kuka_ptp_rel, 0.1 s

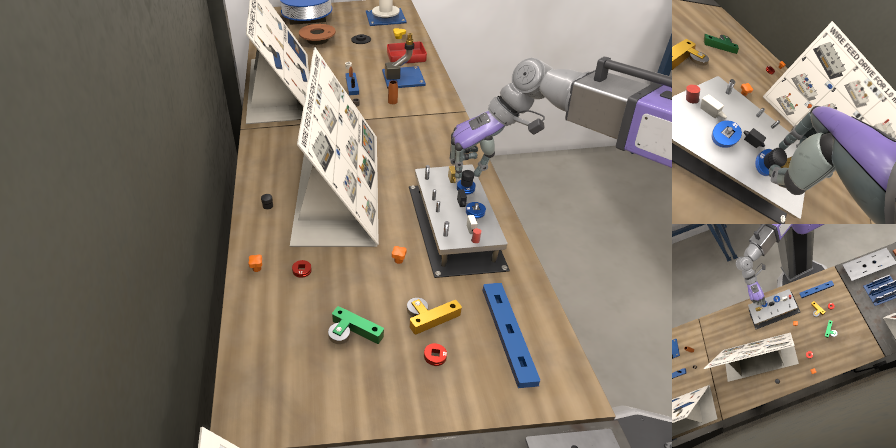R joints 65 86 87 33 -67 -65, 403 -512 116, 0 0 -100, 99 -14 0, 10, tips 14 26 122, 16 66 123, 6 35 80, -9 31 74, -18 32 64. Torso joints 708. Base. Camera 843 373 834, -12 -74 -67, -98 21 -5

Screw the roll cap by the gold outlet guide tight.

GRIP(13.1)
SET_thumb({thumb_x -4.0, thumb_y 0.7, thumb_z 0.2})
SET_index({index_x 3.7, index_y -0.8, index_z 0.2})
